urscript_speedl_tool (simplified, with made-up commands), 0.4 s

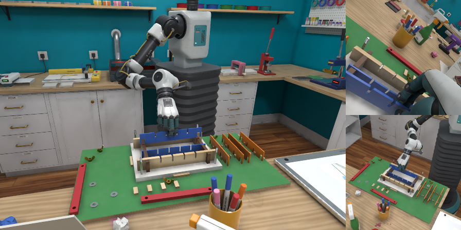R 3 410 785, 1 100 -7, 21 -7 -98, 0, tips 15 39 124, 24 53 125, 6 54 125, -10 43 56, -22 42 51. Base. Camera 522, 1 39 92, 100 -2 0

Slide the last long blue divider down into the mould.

speedl(in_tool([0.000, -0.001, 0.024, 0.00, 0.00, 0.02]), a=5)
rq_move(255)
set_thumb([0.000, 0.000, 0.000])
set_index([0.000, 0.000, 0.000])
set_middle([0.000, 0.000, 0.000])
set_ring([0.000, 0.000, 0.000])
set_little([0.000, 0.000, 0.000])
set_base([0.000, 0.000, 0.000])
